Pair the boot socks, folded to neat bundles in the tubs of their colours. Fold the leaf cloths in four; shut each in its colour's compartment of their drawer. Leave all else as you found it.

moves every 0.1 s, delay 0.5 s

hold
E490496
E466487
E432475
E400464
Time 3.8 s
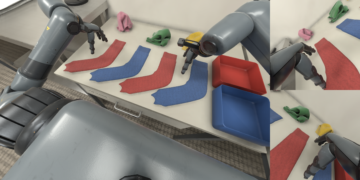C562 R563580331500600500540500591096t517487622i529606624m506607625r482607621e617554250 L448580365500600499459499409096t517513622i529394624m506393625r482393621e390577282 E524562

E379456
E374454
E388459
E417470
hold
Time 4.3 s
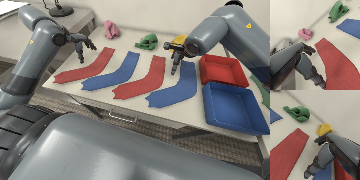C558 R545581339500600500524500597096t517487622i529606624m506607625r482607621e613555268 L426581353500600499475499403096t517513622i529394624m506393625r482393621e383578261 E514558

hold
hold
hold
hold
hold
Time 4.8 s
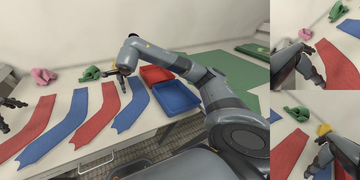C546 R477586343500600500467500594096t517487622i529606624m506607625r482607621e573559321 L371585289500600499533499406096t517513622i529394624m506393625r482393621e385583188 E481546

hold
R500499500 L500499500
R500494500e500494500 L500494500e500494500
R500487500e500487500 L500487500e500486500
R500479500e500480500 L500479500e500480500
R500475499e500477500 L500475499e499477501
R500473500e499476501 L500473500e499477501
R500476500e500477500 L500476500e499478501
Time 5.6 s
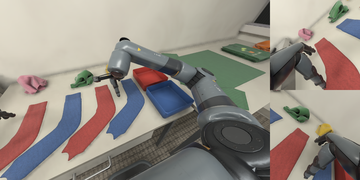C545 R472586342500600500463500593096t517487622i529606624m506607625r482607621e569560324 L368586283500600499537499407096t517513622i529394624m506393625r482393621e387583183 E478545

R500478500e500478500 L500478500e499478500
R501480500e500479500 L500479500e500479500
R501480500e501480500 L500480500e501480500
R500479500e500479500 L500479500e501479500
R500480500e500479500 L500480500e501478499
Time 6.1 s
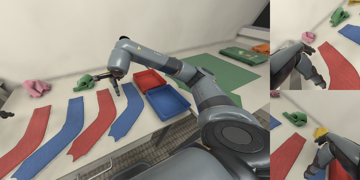C545 R472585342500600501463500593096t517487622i529606624m506607625r482607621e568559324 L368584283500600499537499407096t517513622i529394624m506393625r482393621e386583184 E478545

R500484500e501480499 L500484500e502480498
R500491499e501487499 L501491500e502487498
hold
hold
L500499500
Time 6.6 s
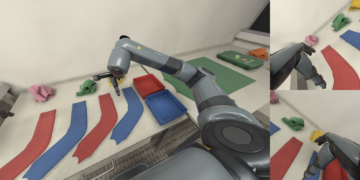C545 R472585342500600500463500593096t517487622i529606624m506607625r482607621e568559324 L368584283500600499537499407096t517513622i529394624m506393625r482393621e386583184 E478545

hold
hold
B496500500
B483500500
B468500500
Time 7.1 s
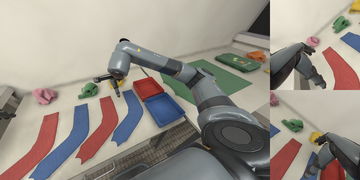C545 R472587341500600500463500593096t517487622i529606623m506607625r482607621e569560324 L368586283500600499537499407096t517513622i529394623m506393625r482393621e387583183 E478545

B457500500
B455500500
B462500500
B477500500
hold
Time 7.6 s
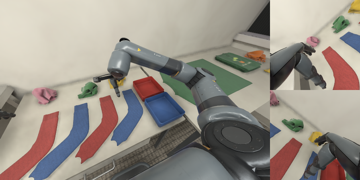C545 R472587341500600500463500593096t517487622i529606623m506607625r482607621e569560322 L368586283501600499537499407096t517513622i529394623m506393625r482393621e388583181 E478545

hold
hold
hold
R501498498
hold
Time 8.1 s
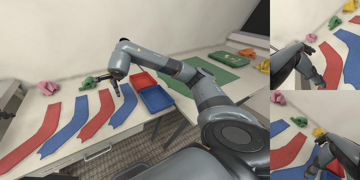C545 R472586342500600501463499593096t517487622i529606623m506607625r482607621e568560326 L368585283500600500537500407096t517513622i529394623m506393625r482393621e386584184 E478545

hold
E501500
E516503
E544511
E574518
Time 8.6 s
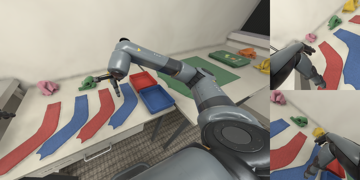C545 R472586342500600500463500593096t517487622i529606623m506607625r482607621e568560324 L368586283500600499537499407096t517513622i529394623m506393625r482393621e387583183 E478545

E593523
E591523
E567517
hold
hold
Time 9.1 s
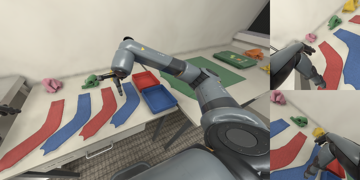C546 R479586343500600500468500595096t517487622i529606623m506607625r482607621e574559320 L372586291500600499531499405096t517513622i529394623m506393625r482393621e384583190 E482546

hold
hold
hold
hold
R498500501 Lr500501500
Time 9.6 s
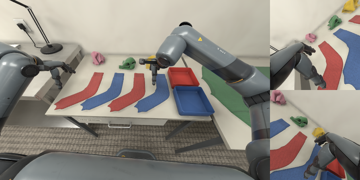C551 R527584343500600500509500600096t517487622i529606623m506607625r482607621e605557284 L408583338500600499491499400096t517513622i529394623m506393625r482393621e379581240 E505552

R489500508t500503501i500499501m500499500r500498500 L502500498500503500500t500497501i500501501m500501500r500502500
R479501516t500510503i500495502m500497501r501494500 L505501496500507500500t500490503i500505502m500503501r501506500
R468502523t500504501i500496501m500495500r500496500 L507502495500511500500t500496501i500504501m500505500r500504500
R461503528500499500500t500505501i499494501r500495500 L509503493500513500500t500495501i499506501r500505500
R459504529t500503500i500495500m500496500r500495500 L510505492500514500500t500497500i500505500m500504500r500505500
R461506528501499500500t500504500i500496500m500495500e461502521 L510507492500514500500t500496500i500504500m500505500r500505500
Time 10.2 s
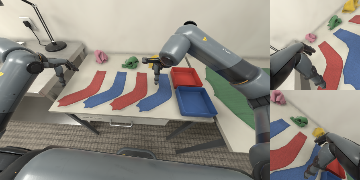C552 R528584343500600500510500599096t517487622i529606624m506607625r482607621e606557283 L410583340500600499489499401096t517513622i529394624m506393625r482394621e379581243 E506552

R463508526t500504500i500496500r500495500e462503517 L510508492500514500500t500496500i500504500r500505500
R465509525i500496500m500494500r500495500e464501514 L509510491500514500500i500504500m500506500r500505500
R467510524t500503500i500496500r500495500e466500511 L509511491500515499500t500497500i500504500r500505500
R469512523501499500500t500506500i499494500m500493500r500495500 L509512491500514499500t500494500i499506500m500507500r500505500
R471513522t500508500i500496500r500495500 L509513491500514500500t500492500i500504500r500505500
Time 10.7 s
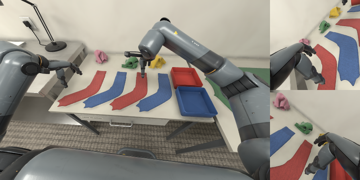C552 R510585357501600499509500600086t517496624i528597625m506601625r483598621e590556295 L415585336499600499467499406087t517504624i528403625m506399625r483402621e380582241 E506552

R473514520501499501500t500505500i499494500m500494500r501493500 L509515491500514500500t500495500i499506500m500506500r500505500
R475515518t500507500m500495500 L509515491499514500500t500493500m500505500r500505500
R477516517i499494500m500493500r501494500 L509516491499514500500i499506500m500507500r501507500
R479518516501499500500t500508500m500490500r500495500e473497501 L509518491500515500500t500492500m500510500
R480519516t500509500i499494500m500493500r500495500e475491500 L509519491500514500500t500491500i499506500m500507500r500505500
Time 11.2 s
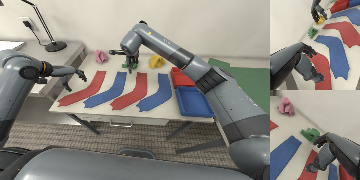C552 R492591370501600500508500600072t517503624i528590625m506592625r483591621e569557303 L420591331500600500443500418072t517497624i528410625m506408625r483409621e382585237 E506552

R483520515t500502500m500495500r500495500e474489500 L509520491500513500500t499497500m500505500r500505500
R485521514t499502500i500495500m500495500r500495500e475495497 L508523491500512500500t500498500i500505500m500505500r500505500
R488524511t499503500i500495500m500495500r500495500 L507527492500510500500t500497500i500505500m500505500r500505500
R491527508i499494500m500496500r500495500 L506528493500508499500i499506500m500504500r500505500
R494525506t500501500i500498500m500499500 L505524495500506500500t500498499i500502499m500501499
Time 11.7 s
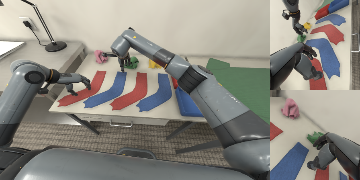C552 R479600380501600500507500600053t517513624i527583625m506581625r484582621e553556304 L424600327499600500423499436053t517487624i527417625m506419625r484418621e384588235 E506552

R496520504t501509498i500494499m500496499 L503518496499504500500t500490498i499507499m500504499
R498510501t500502500i500499500m500499500 L502509497500502500500t500498500i500501500m500501500
R499503500t500501500 Lt500496500i500503500m500501500
Lt500503500i500498500m500499500
Lt500502500m500499500
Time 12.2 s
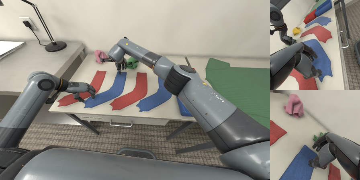C552 R472613386501600500507500600040t516518624i526574625m506574625r485574621e539554303 L428614322500600500412500452040t517482624i526426625m506426625r485426621e386590231 E506552

R500501500 L500500500
R501504500 L500504500
R501508500 L500507500
R500507500 L500507500
R500505500 L500505500
R500503499 L500503500
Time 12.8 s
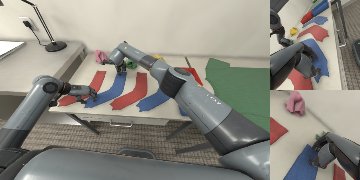C552 R471616386501600501507499600036t517521624i526573625m506573625r485573621e535556302 L429617322499600500411499454035t517478623i526428624m506427624r485427621e386591229 E506552

R500503499 L500502500
R500503500 L500503500
R500504500 L500503500
R500504500 L500504500
Rt500499500
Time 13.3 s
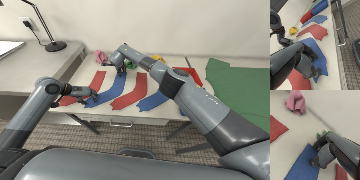C552 R471619386501600500507499600036t517521624i526573625m506573625r485573621e535557301 L429620322499600500411499454036t517479623i526427624m506427624r485427621e387591229 E506552

Li500499501
Lm500499501
Rm500501500 Lt500501500
hold
Ri500500499
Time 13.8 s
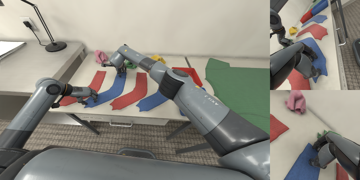C552 R471620387500600501507499600036t517521624i526573625m506573625r485573621e534558302 L429621322499600500411500454036t517479623i526427624m506427624r485427621e387591229 E506552

Rt500498500
Rt500501500i500498500m500498500r500498500 L499503500t500498500i500501500m500501500r500502500
Rt501508499i500496500r501494500 Lt500492499i500505499m500502500r501506500
Rt501518496i499490499m500495499 Lt501483497i499510498m500505499
R500504500t502526492i499486497m500493498 Lt502478494i499513497m500507498r500505500
Rt502522493i499487497m500492498r500497500 Lt502480494i499513497m500507498r500504500
Rt501510497i499493498r500496500 L500503500t501489497i499508498m500505499r500504500
R500502500t500498502i500499500m500498500r500495500 Lt500500501i500502500r500505500
R500503500t499494503i500501501m500500501r500495500 Lt499505502i500500501m500501501r500504500
Rt499492504i500502502 Lt499507503i500499502m500500502r500504500
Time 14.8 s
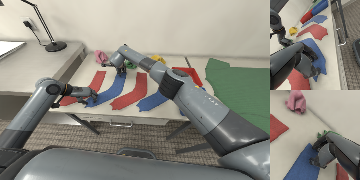C552 R471620387500600501507499600026t517528623i526569624m506571624r485569621e534558302 L429621322500600500411500454025t517472622i525432624m506430624r485432621e387591229 E506552

Rt499492503i500503502m500501502r500497500 L499503500t499507503
Lt500505502i500498501r500503500
Rt500495501m500500501r500498500 Li500498501m500500501r500503500
R500505501t500496501i500503501 Lt500502501
Rt500495501i500504501m500501501r500501500 Lt500503501i500497501m500499501r500499500
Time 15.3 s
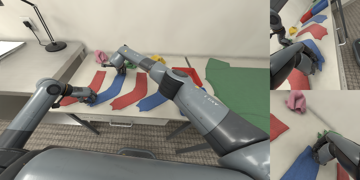C552 R471621387500600501507499600001t518543619i525559622m506563622r486562621e534558301 L429621322499600500411500454003t518459619i525441622m506437622r486438621e387591229 E506552

R500504500t499493502i501506502m500503501r500505500 Lt500506501i501494501m500497501r499494500
Rt499492502i501507502m500504501r499507500 Lt500507501i501493501m500496501r499491500
Rt500492502i501507501m500504501 L500503500t500507501i501492501m500496501
Rt500491501i501507501m500504501 Lt500506501i501493501m500495501
R501504501t500493502i500505502m500502502r500499500 Lt500502501i500496501m500498501r500502500
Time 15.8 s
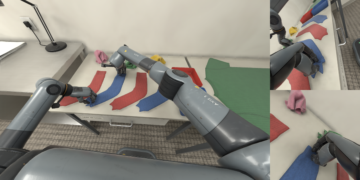C552 R471621387500600501507499600008t517536621i525559623m506562623r486559621e534558302 L429621322500600501411500454010t517466622i525441623m506438624r487443621e387591229 E506552

Rt500496501i500504501m500503501r500497500 Lt500494499i500501500m500501500r501506500
Rt500505499i500499500m500500501r500495500 Lt501486497i499506499m500504499
Rt501513496i500495498m500497499 Lt502480493i499510497m500506498
R500504501t502518495i499492498m500496499 Lt502480493i499511497m500506498
Rt503524490i499487496m500494498 Lt502482492i499511496m500506498r500502500
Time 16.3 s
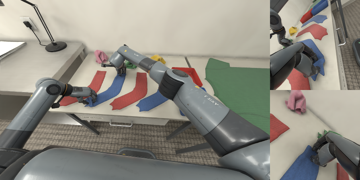C552 R471620387500600501507499600015t517532622i525563624m506564624r486566621e534558302 L429621322499600500411500454021t517472623i525435624m506435624r486434621e387591229 E506552

R500503500t502520491i499489496m500494498r500498500 Lt502486494i499509497
Rt502513494i499490497r500497500 L499503500t502488495i499509498r500502500
Rt501505498i499493498m500498500 Lt501491497i499507499m500503500
R500504500t501500500i500496499r500497500 Lt500495498i500505499m500502500r500502500
Rt501499501i500497499 Lt501493498i500506498m500503500r500502500
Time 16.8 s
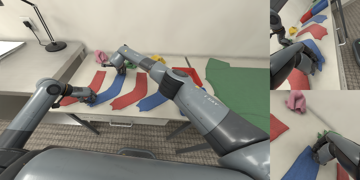C552 R471621386501600501507499600000t518544619i525558622m506561623r486561621e534558301 L429621322499600500411500454000t518457620i525441622m506440622r486440621e387591229 E506552

Rm500499500 Lr500502500
Rt501503499i500496499m500499500 Lt501490496i499507498m500504499
Rt502514494i499490497m500496499 Lt503480490i499514495m500507497r500501500
Rt503520490i499487495m500494498 Lt503476488i499516494m500508497
Rt503521489i499486494m500494498r500499500 Lt504475487i499517493m500508497r500501500
Ri499485493m500493497r500498500 L500503501t504474486m500508497
Rt504520489m500492497 Li499518492m500509496r500502500
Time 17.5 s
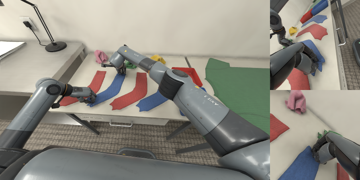C552 R471621387500600501507499600000t518546619i524556622m506557622r487556621e534558302 L429621322500600500411500454000t518457621i525442623m506442623r487444621e387591229 E506552

Rr500498500 Lt504473486
R501504501i499484493 Lm500509496
Rt505520488 Li498519492
Rm500492496
Lm500510496
Lt504473485r500501500
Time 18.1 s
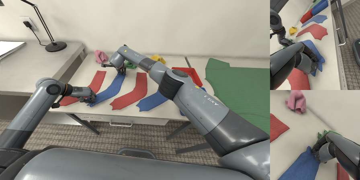C552 R471621387500600501507499600000t516550618i524555623m506556623r487555621e534558302 L429621322500600500411500454000t517456621i525442624m506443623r487446621e387591229 E506552

hold
R501503501 L499502501
R501496500 L500496502i498519492
R501487499 L501487504
R501476499i499483493r500499500 L504475505m500510495
R502468499 L506467506t505473485i498519491m500511495r500501500
R503465499m500491496 L507465507
R505465502t505521488 L508466509
R507465506 L509466510
R509464509 L511465511
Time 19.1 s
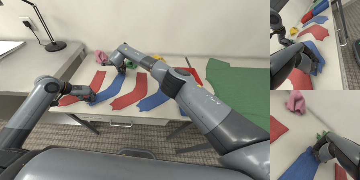C552 R471617386501600501507499600000t516551618i524555623m506556623r487554621e536557301 L429617323499600500411499454000t517455621i524443624m506443624r487447621e386591230 E506552

R513466510i499483492r500499500 L514466511
R515470511 L517470511
R517477510 L518477510
R519483509 L520483509
R523488507 L525487508
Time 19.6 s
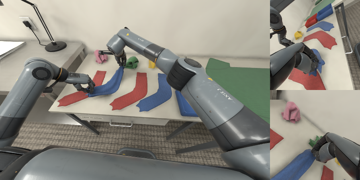C552 R474598387501600501507499600000t516551618i524555624m506556623r487553621e540549304 L434598327499600500411499454000t517455621i524444624m506443624r487448621e383587241 E506552

R528490506 L530490506
R531493504e527505501 L531493504
R530495503 L530494503
R524498502 L524497502
R518499501 L518498502
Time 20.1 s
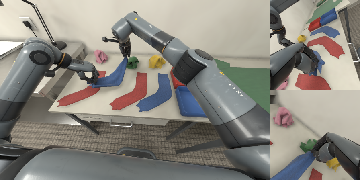C552 R483585393501600501507499600000t516551619i524555624m506556623r487552621e544542305 L443585333499600500411499454000t517455621i524444624m506443624r487448621e381580256 E506552

R510500500 L510499501
L503500500
hold
hold
hold
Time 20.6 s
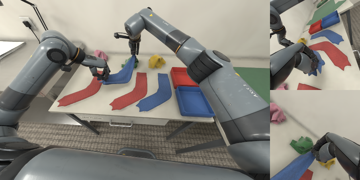C552 R497582394500600501507499600000t516551619i524555624m506556623r487552621e556543305 L458582335499600499411499454000t517455621i524444624m506443624r487448621e383576267 E506552

hold
hold
hold
hold
hold
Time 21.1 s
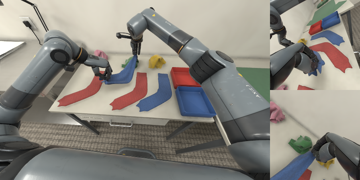C552 R499582394501600500507499600000t516551619i524555624m506556623r487552621e559543305 L460582335499600500411499454000t517455621i524444624m506443624r487448621e384576269 E506552

hold
hold
hold
hold
hold
hold
hold
hold
hold
hold
Lt505473485
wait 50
R508499499 L508499499
R516498499 L517498498
R526497498 L527498497i499514493
R532497497 L533499497
R535498497 L535499496i499515493
R534499497 L535499496
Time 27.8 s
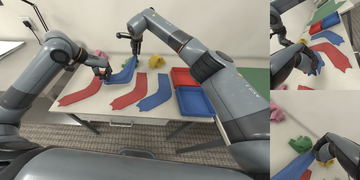C552 R499582394501600501507499600000t516551619i524555624m506556623r487552621e559543305 L460582335499600500411499454000t516455621i524445623m506443624r487448621e384576268 E506552

R533499496 L534499496
R534499495 L534500495
R534500493 L535500492m500513494
R535501492 L535501490
R534502490e527508486 L534502489r500501500
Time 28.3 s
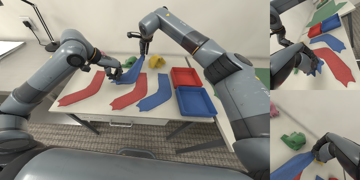C552 R514581393501600501507499600000t516551619i524555624m506556623r487552621e571544303 L475581333499600500411499454000t516453620i524447623m506442625r487448621e388575277 E506552

R534503488 L533502487e522506517
R533504486 L532503485
R531504485 L531504485
R530504486 L530504485
R529506486 L529506485
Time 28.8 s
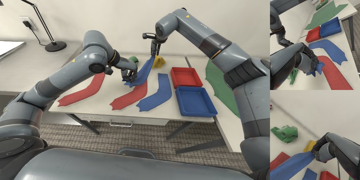C552 R533581390501600501507499600000t516551619i524555624m506556623r487552621e586546298 L494582329499600500411499454000t516452620i524447623m506442625r487448621e397575289 E506552

R528509485 L528509484
R527512484 L527511484
R524514484 L524512484
R520514485 L520512485
R515511488 L515511488
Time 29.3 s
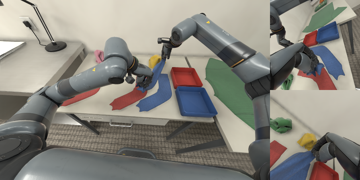C552 R550583382501600501507499600000t516551619i524555624m506556623r487552621e601549288 L511584322499600500411499454000t515451619i524447623m506442625r487449621e409577298 E506552

R510508492 L510508491t506477487
R505504496 L505504495
hold
hold
hold
